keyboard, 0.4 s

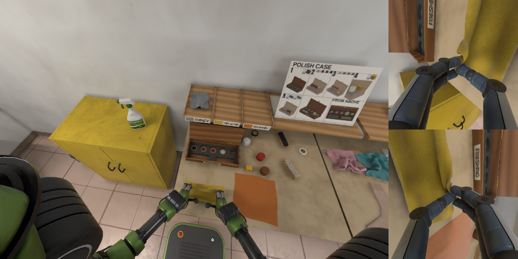R 138 949 238, -2 62 79, 13 -78 62, 0, tips 0 -6 146, 12 4 148, -12 5 147. L -32 949 277, 25 62 74, -6 78 -63, 0, tips 0 15 144, 12 3 145, -12 2 145. Base. Camera 1811, 0 80 60, 100 0 0

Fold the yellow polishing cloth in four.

R> d1 f10 w12 k3 e2 j1 L> d2 f9 w12 k4 q2
